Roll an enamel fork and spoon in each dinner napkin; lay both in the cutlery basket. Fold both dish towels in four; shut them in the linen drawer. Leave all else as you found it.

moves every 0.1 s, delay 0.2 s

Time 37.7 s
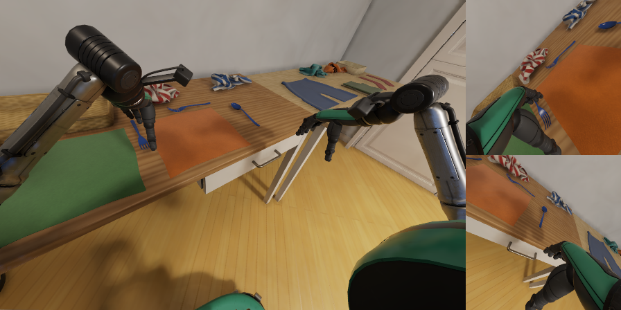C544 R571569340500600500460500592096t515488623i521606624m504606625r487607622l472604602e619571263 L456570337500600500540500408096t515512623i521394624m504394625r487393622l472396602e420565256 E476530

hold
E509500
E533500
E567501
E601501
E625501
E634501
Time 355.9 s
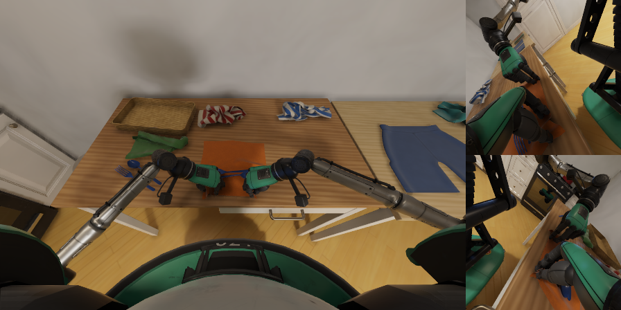C555 R522637306494600500400494499000t516542626i525551626m508553627r490543556l478542551e614577259 L485637307505600500400505499030t507488627i521441628m504443625r490457556l478458551e411596242 E500552

L500504499i500497500
L499504499499500499500i500497500
L499504499
L498504500
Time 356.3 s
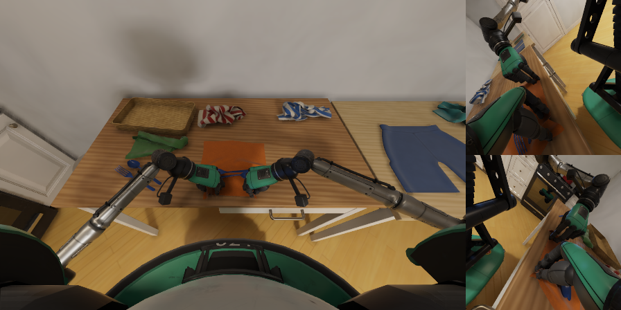C555 R522637306494600500400494499000t516542626i525551626m508553627r490543556l478542551e614577259 L485637307505600501400505499029t507485627i521439628m504443625r490457556l478458551e411596242 E500552

L498504499i501496501
L498504499
hold
L498504500i500497500
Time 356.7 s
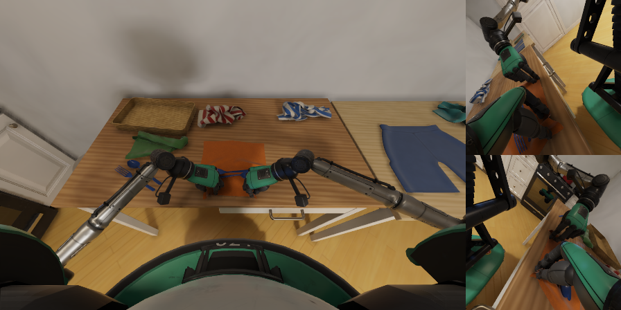C555 R522637306494600500400494499000t516542626i525551626m508553627r490543556l478542551e614577259 L484637307505600500400505499026t507482627i521438628m504443625r490457556l478458551e410596242 E500552

Li500497500
hold
hold
Li500496501
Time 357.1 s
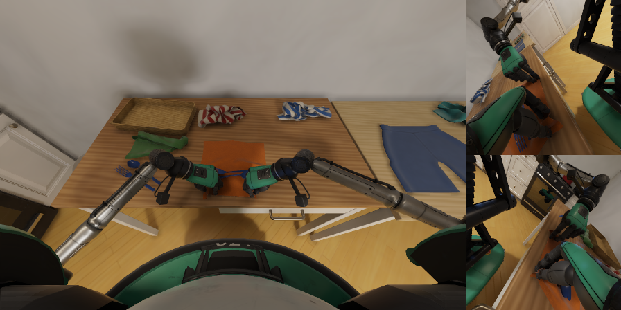C555 R522637306494600500400494499000t516542626i525551626m508553627r490543556l478542551e614577259 L484637307505600500400505499024t507480627i521438628m504443625r490457556l478458551e410595241 E500552

L500504499t508524497i502515496m503504500r500503510l501503509
L500502499
L500502499t507522497m502504500
Lt503507498m500505500
Lt501499499i500501500m500505500
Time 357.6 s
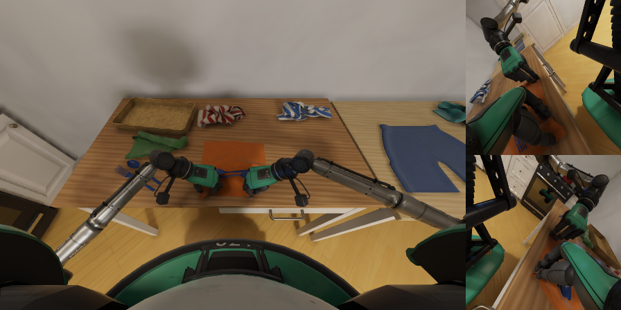C555 R522637306494600500400494499000t516542626i525551626m508553627r490543556l478542551e614577259 L484637307505600500400505499034t513498626i524451625m506446625r490460565l478461559e410595241 E500552

L500500500t501496500m500505500
Lt501494500i500498501m500504500
Lt501493500
Lt500492500
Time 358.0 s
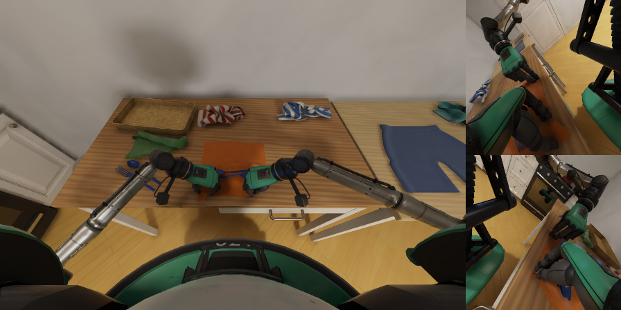C555 R522637306494600500400494499000t516542626i525551626m508553627r490543556l478542551e614577259 L484637307506600500400506499032t515499624i524453625m506452625r490460566l478461560e410595241 E500552

Lt500489500
Lt500487500
Lt500487500
Lt500488500
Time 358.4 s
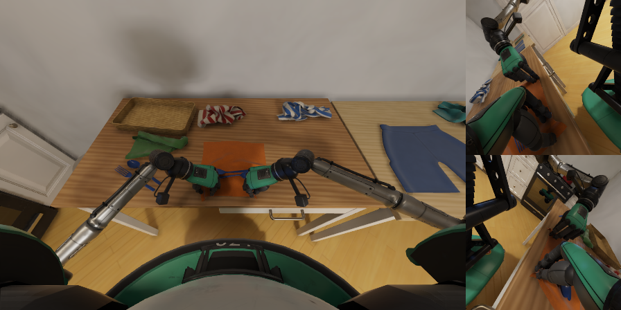C555 R522637306494600500400494499000t516542626i525551626m508553627r490543556l478542551e614577259 L484637307506600500400506499022t515489624i524451625m506453625r490460566l478461560e410595241 E500552

Lt500490500
Lt500491500
Lt500492500
Lt500492500
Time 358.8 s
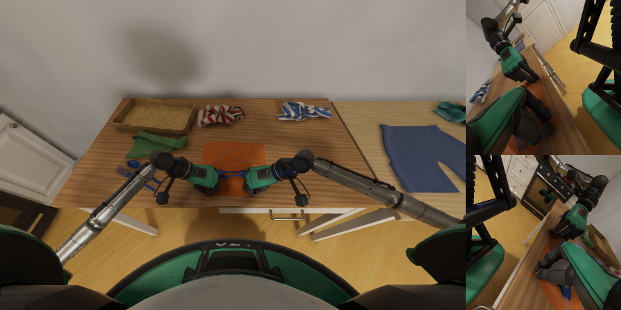C555 R522637306494600500400494499000t516542626i525551626m508553627r490543556l478542551e614577259 L484637307506600500400506499008t515475624i524451625m506453625r490460566l478461560e410595241 E500552

Lt500493500
Lt500493500
Lt500492500
Lt500492500
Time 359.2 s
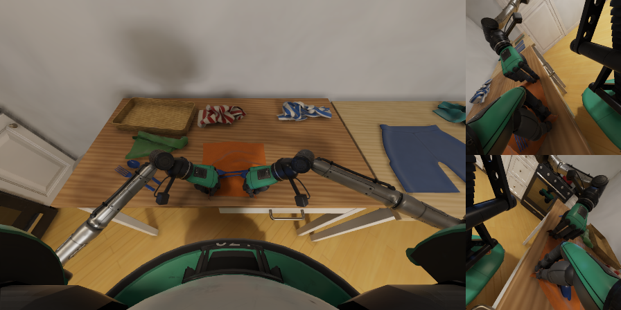C555 R522637306494600500400494499000t516542626i525551626m508553627r490543556l478542551e614577259 L484637307506600500400506499001t515468625i524451625m506453626r490460566l478461560e410595241 E500552

Lt501495499i500502499m500502499
Lt501488496i499507498m499506497r500500499l501499499
Lt502481493i497510496m499509495r500500497l501500497
Lt502478492i496511496m498511494
Lr500500497l501500497
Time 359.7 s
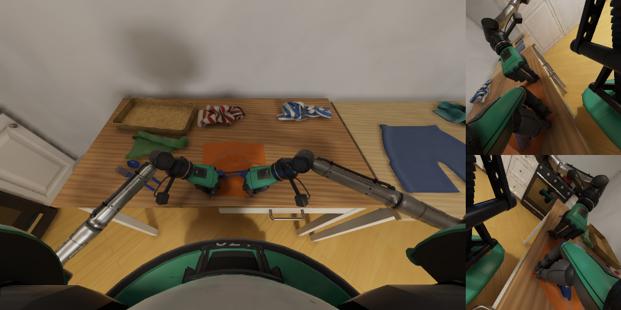C555 R522637306494600500400494499000t516542626i525551626m508553627r490543556l478542551e614577259 L484637307506600500400506499000t515466625i524451625m507451626r490460566l479461560e410595241 E500552

Lr500500497l501500497
hold
Lr500500497l500500498
Lr500500497l500500498
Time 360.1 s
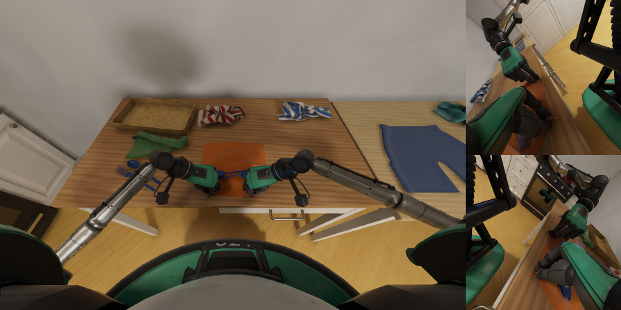C555 R522637306494600500400494499000t516542626i525551626m508553627r490543556l478542551e614577259 L484637307506600500400506499000t515466625i523452625m508452626r490460562l479461556e410595241 E500552

Ll500500498
Lr500499498l500499498
Lr500499498
hold
Lr500499499l500499499
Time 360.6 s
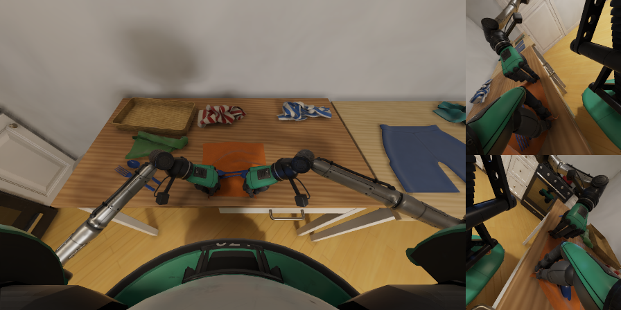C555 R522637306494600500400494499000t516542626i525551626m508553627r490543556l478542551e614577259 L484637307506600500400506499000t515466625i523452625m508452626r490459558l479460552e410595241 E500552

hold
Lr499499499l500499499
Lr499499499
Lr499499499l500499500
hold
Lr500499500
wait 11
R500498501 L500497500500500501500
R500494503500500499500 L500494500
R499491504500500498500i496489496 L500492501500500502500
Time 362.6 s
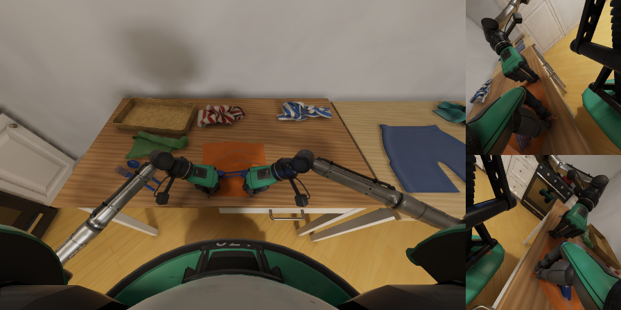C555 R522637306494600500400494499000t516542626i525551626m508553627r490543556l478542551e614577259 L484637307506600500400506499000t515466625i523452625m508452626r490457556l478458551e410595241 E500552

R499491504499500498500 L501491502m497510494
R499491505497500499500 L501490504498500501500
R500490507496500499500t501524491m497486493 L501490506495500500500
R500490508494500500500 L500490507494500500500
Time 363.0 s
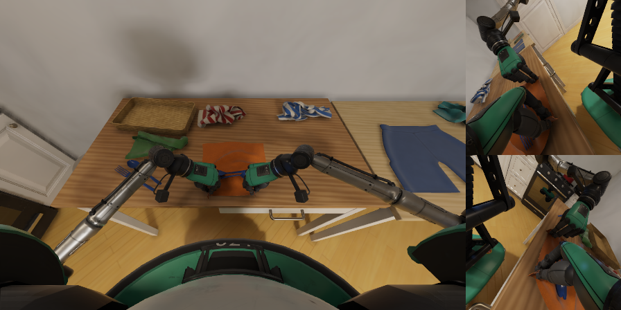C555 R522634307496600499400496499000t516542626i525550626m508552628r490543556l478542551e614576260 L484634307504600499400504499000t515466625i523452625m508452626r490457556l478458551e410595242 E500552

R500491509494500500500 L500491507494500500500
R500492510494500500500 L499491509494500500500
R500492511494500500500 L499492510493500500500
R501493511494500500500 L500493512494500500500
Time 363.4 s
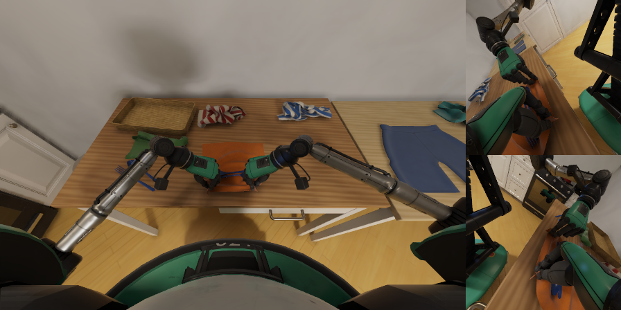C555 R522630310497600491400497499000t514542626i524550626m504551627r490543556l478542551e612576264 L484630309504600491400504498000t515466625i523452625m508452626r490457556l478458551e412595248 E500552

R500493512494500500500 L500494512494500500500
R500494513494500500500 L500494513494500500500
R500495514494500500500 L500495514494500500500
R501497514494500500500 L500496515494500501500
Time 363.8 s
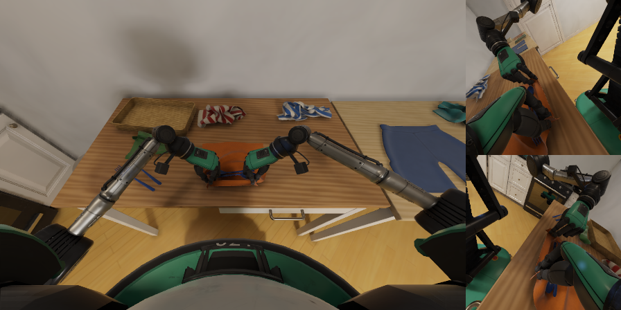C555 R522627315497598482400496500000t514542626i524550626m504551627r490543556l478542551e608577269 L483627314504598482400504498000t515466625i523452625m508452626r490457556l478458551e414595255 E500552

R500498515494500500500 L500497516494500500500
R500500515494500500500 L500499516494500500500
R500501514494500500500 L500501515494500500500
R500502513494500500500 L500503515495500500500
